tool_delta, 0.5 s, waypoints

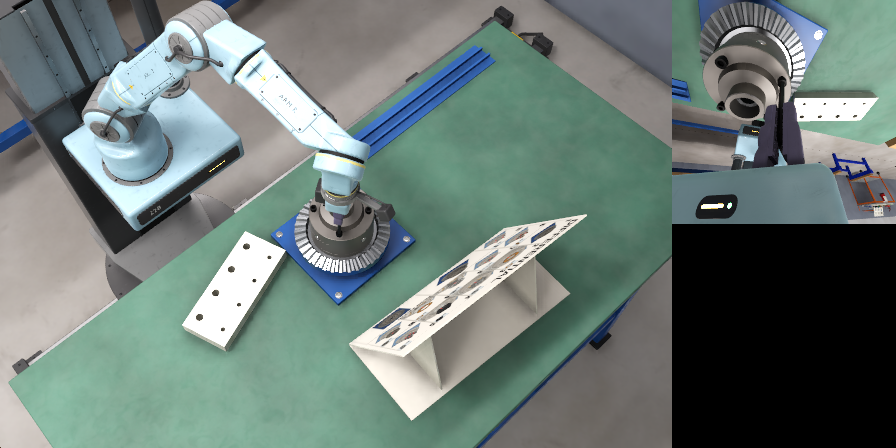R -43 1260 729, -6 100 -2, -24 -3 -97, 5. Base. Camera 1453, -3 87 49, 100 4 0

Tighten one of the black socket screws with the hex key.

R503501502501501500496 B500500500
